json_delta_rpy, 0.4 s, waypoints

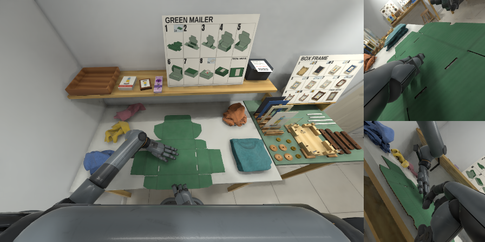R 207 5 31, 55 7 -83, 72 46 52, 17, tips 18 23 108, 26 69 109, 6 44 75, -13 40 67. L 404 133 -15, 1 -6 -100, 12 99 -6, 28, tips 58 -103 74, 33 -142 97, 6 -154 100, -22 -143 99. Base. Head 0 53. Camera 122 -1 715, 60 0 -80, 0 -100 0

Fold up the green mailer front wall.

{"right": {"position": {"x": 21.6, "y": -1.3, "z": -17.8}, "rotation": {"roll": 0.0, "pitch": 0.0, "yaw": -1.0}, "thumb": {"thumb_x": 0.1, "thumb_y": -0.1, "thumb_z": 0.0}, "index": {"index_x": -0.1, "index_y": 0.2, "index_z": 0.1}, "middle": {"middle_x": 0.0, "middle_y": 0.0, "middle_z": 0.1}, "ring": {"ring_x": 0.0, "ring_y": 0.0, "ring_z": 0.1}}, "left": {"position": {"x": 2.6, "y": 5.3, "z": 20.6}, "rotation": {"roll": 3.3, "pitch": 0.5, "yaw": -0.1}, "grip": 0.19, "thumb": {"thumb_x": -0.5, "thumb_y": 0.2, "thumb_z": 0.1}, "index": {"index_x": 0.0, "index_y": 0.2, "index_z": -0.2}, "middle": {"middle_x": 0.0, "middle_y": 19.0, "middle_z": 17.0}, "ring": {"ring_x": 0.0, "ring_y": -1.0, "ring_z": -3.0}}}
